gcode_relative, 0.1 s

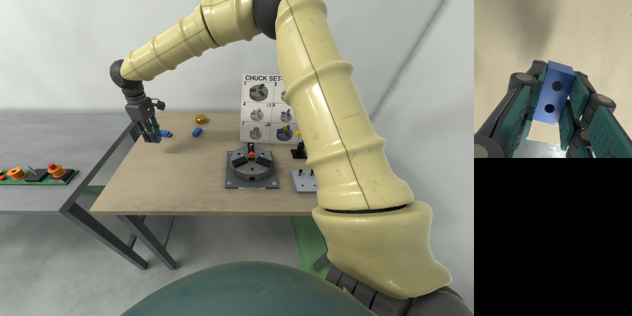R 775 90 108, 0 0 -100, -89 47 0, 24. Base. Head -21 44. Camera 127 -29 523, 67 -26 -69, -36 -93 0

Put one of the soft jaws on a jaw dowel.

G91 G1 X-1.0 Y-1.1 Z4.4 A0.0 B0.0 C0.0 S0.0
